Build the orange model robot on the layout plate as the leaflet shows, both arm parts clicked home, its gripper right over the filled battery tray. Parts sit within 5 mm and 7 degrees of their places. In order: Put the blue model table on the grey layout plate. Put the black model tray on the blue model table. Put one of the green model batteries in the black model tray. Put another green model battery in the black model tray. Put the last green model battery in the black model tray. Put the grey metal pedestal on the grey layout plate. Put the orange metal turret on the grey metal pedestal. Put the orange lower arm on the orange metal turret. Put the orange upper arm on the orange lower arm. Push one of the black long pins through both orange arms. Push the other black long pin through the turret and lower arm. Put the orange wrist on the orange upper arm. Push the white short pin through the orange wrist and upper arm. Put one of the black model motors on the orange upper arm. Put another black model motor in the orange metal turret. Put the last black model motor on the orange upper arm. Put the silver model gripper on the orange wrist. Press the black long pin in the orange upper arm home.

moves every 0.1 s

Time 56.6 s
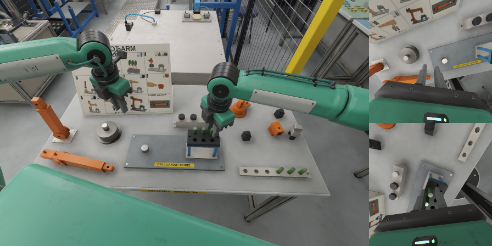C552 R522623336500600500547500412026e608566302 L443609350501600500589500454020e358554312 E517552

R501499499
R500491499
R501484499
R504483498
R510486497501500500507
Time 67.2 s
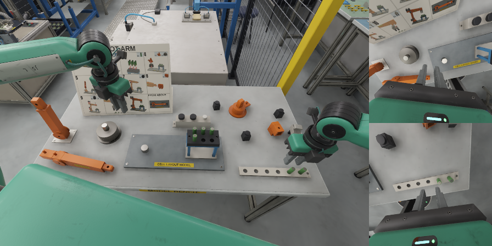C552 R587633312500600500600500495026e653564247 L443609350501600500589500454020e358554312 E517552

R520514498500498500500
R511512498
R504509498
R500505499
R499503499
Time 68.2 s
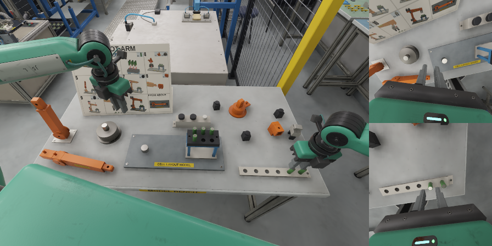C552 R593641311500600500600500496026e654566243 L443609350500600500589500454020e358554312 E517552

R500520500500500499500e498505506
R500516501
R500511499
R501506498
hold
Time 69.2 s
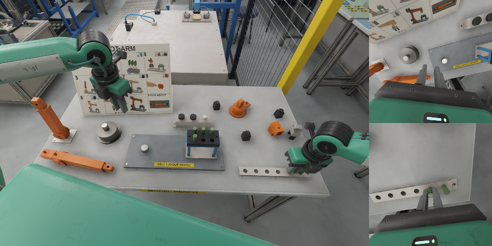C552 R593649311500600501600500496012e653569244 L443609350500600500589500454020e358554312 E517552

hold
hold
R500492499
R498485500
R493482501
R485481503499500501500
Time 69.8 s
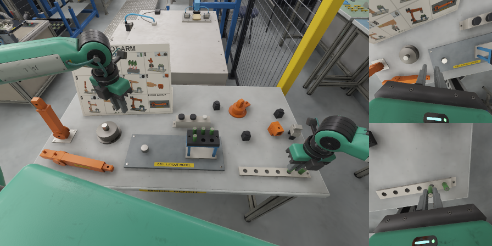C552 R591643312500600501600500496012e653567244 L443609350500600500589500454020e358554312 E517552

R474477507
R464473511500500501500e489494532
R458470512e486493537
R457469510e484492538
R457470508e482492538
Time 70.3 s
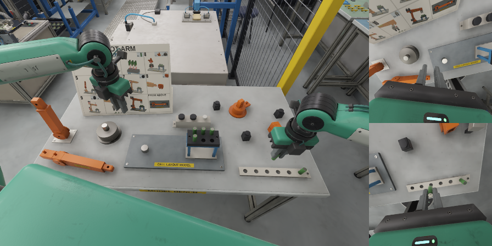C552 R572628317499600500600501496012e647564260 L443610350500600500589500454020e358554312 E517552

R458471509501499500500e480489538
R456475508501499499500
R453479508501500498500
R450484509
R448488509
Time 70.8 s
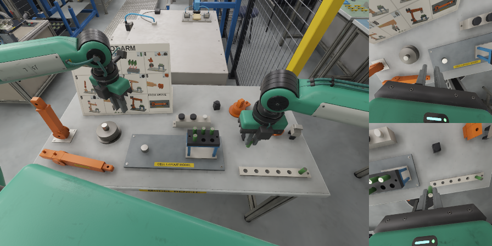C552 R547617322502600501600498497012e633559282 L443609350500600500589500454020e358553312 E517552

R448490508e460497539
R448491508500500501500e459495536
R451492508
R455493507
R462495506500499501500
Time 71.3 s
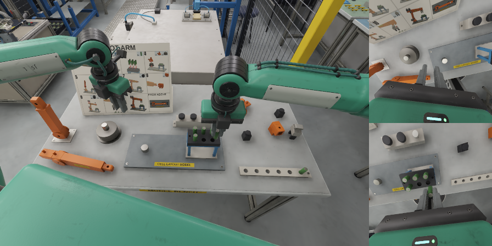C552 R521612327501600501600499497012e612557300 L443609350501600500589500454020e358553312 E517552

R471500504
R482504502500500501500
R492507501
R498506500
R500504499
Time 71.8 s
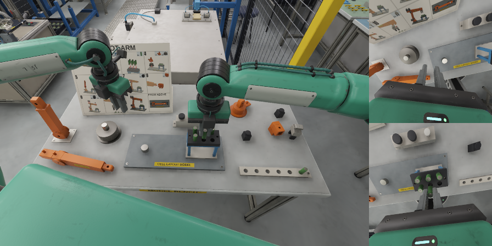C552 R514615329500600500600500497012e603559305 L443609350500600500589500454020e358553312 E517552

hold
R501501499
hold
hold
hold
R501503499
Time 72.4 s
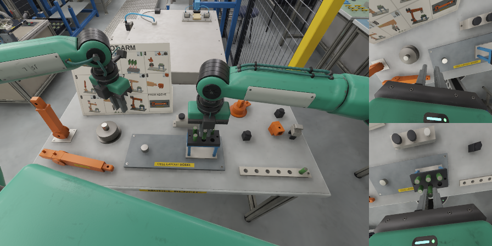C552 R514616329500600501600500497012e603559305 L443609350501600500589500454020e358553312 E517552

R501508499500500501500
R502510499
R502509499
R501507499
R500505499
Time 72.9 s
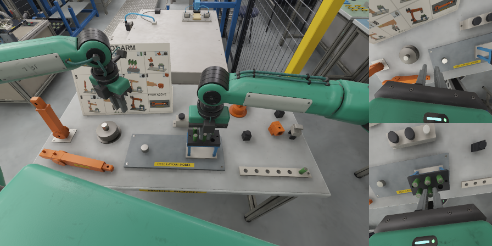C552 R514621329500600500600500497012e604562304 L443609350501600500589500454020e358553312 E517552

hold
hold
hold
R501502498
R501504499
R500504499
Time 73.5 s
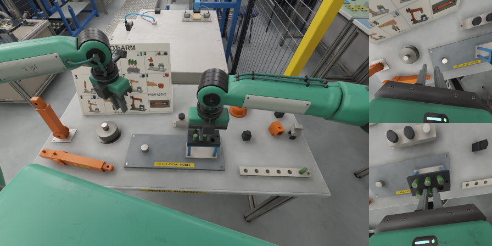C552 R514622329500600500600500497012e604563304 L443609350501600500589500454020e358553312 E517552

R500502499500500500515
R500502499500500500507
R500501499
hold
R501497498 L499499499500500501528
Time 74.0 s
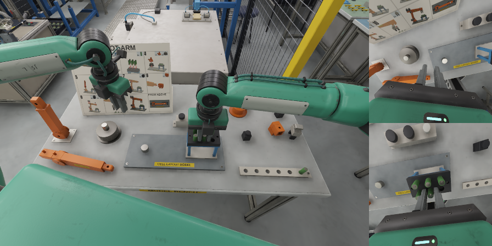C552 R514623329500600500600500497019e604564304 L443609350501600500589500454020e358553312 E517552

R501491499 L491503501500498501500
R501484499 L481509503501496501500
R504482497e504488499 L468515504501494500500e484500477
R510483494499500501507 L459520505502493498500
R522483490498500501500 L457525506501493497500
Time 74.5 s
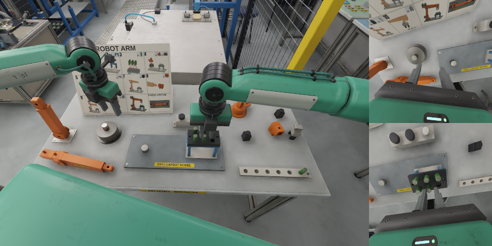C552 R516617328499600500600501497023e606560304 L431616353501600502592500461048e352555302 E517552

R533483485 L460529506500494498500
R543486481498500500500 L470528505500495500500
R548490479 L480526503500496502500
R550495479498500498500e540496468 L490520501499497502500
R550502479498500497500e536497467 L496515500499497502500
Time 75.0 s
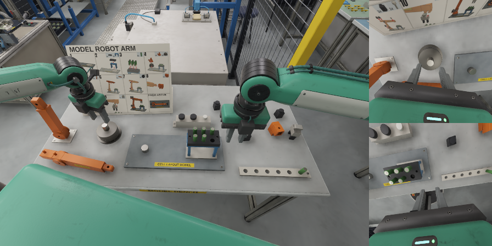C552 R537611319499600497600501497026e625558290 L416631355501600500595499469048e348556294 E517552

R549511481498500496500e534501466 L499509499
R548519484499500496500e530505466 L500506498
R548523487500500497500
R549525490500500497500 L501500499
R549523493 L502499499
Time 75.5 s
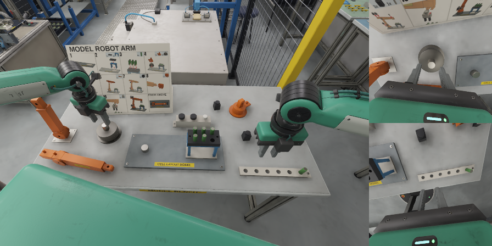C552 R563621312505600495600495497026e642560270 L416633355500600500596500471048e348557295 E517552

R548521496501501499500
R548520498
R548519498501500501500e518501460
R548516498502500502500
R547515498502500502500
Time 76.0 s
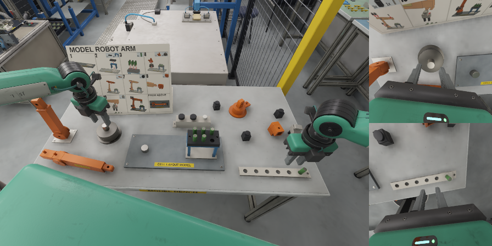C552 R589632311504600497600496496026e652563248 L416634355500600500596500471048e348557295 E517552

R540513498502500502500
R531511499502500502500 L500499499
R519510499502500502500
R510509500
R504506500
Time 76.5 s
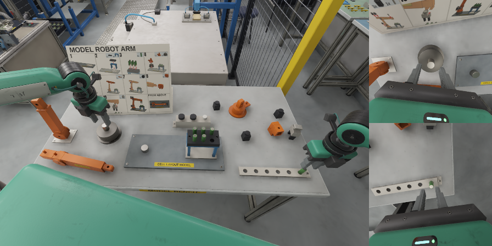C552 R603638311500600500600500497026e655564236 L416634355500600500596500471048e348557295 E517552

R501504500
R500502499
R500501498
hold
hold
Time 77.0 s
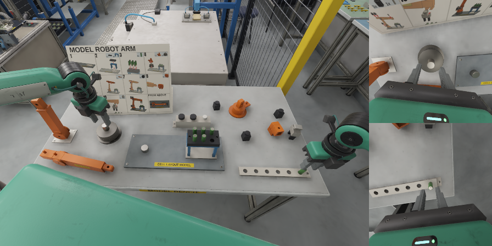C552 R603640311500600500600500496026e655565236 L416634355500600500596500471048e348557295 E517552

hold
hold
hold
L499499499
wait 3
R501508499 L501506499
R501516500 L501513500
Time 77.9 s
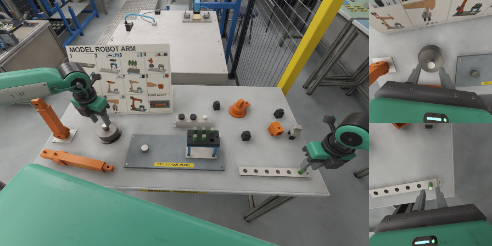C552 R603641311500600500600500496026e655565237 L416635356500600500596500471048e348557296 E517552

R501518500500500501500 L501517500
R500515500 L501516500
R500510499 L501513499
R500505499 L500510498
R500502499 L500506499
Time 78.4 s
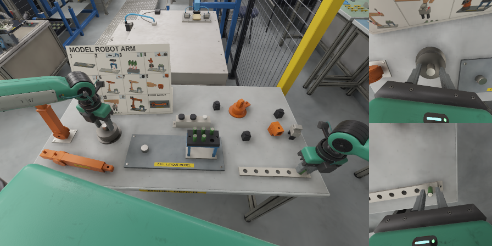C552 R603648311500600500600500496026e655568237 L416643356500600500596500471048e349558298 E517552

L500503499
hold
hold
R500499499500500500473 L500499499500500500460
L500499499500500500460
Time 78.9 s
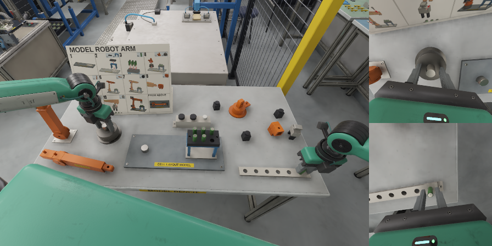C552 R603648311500600500600500496014e655568237 L416644356500600500596500471042e349559298 E517552

L500499499500500500460
L500499499500500500477
hold
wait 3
R500490499e500494502
R498480499
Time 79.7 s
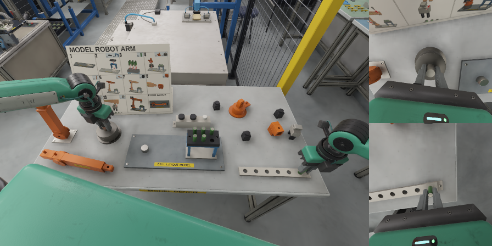C552 R603646311500600500600500496012e655567237 L416644356500600500596500471023e349559298 E517552

R492469501500500499500
R484463503
R473462505500500499500
R465467506
R458473507499500499500e488492539
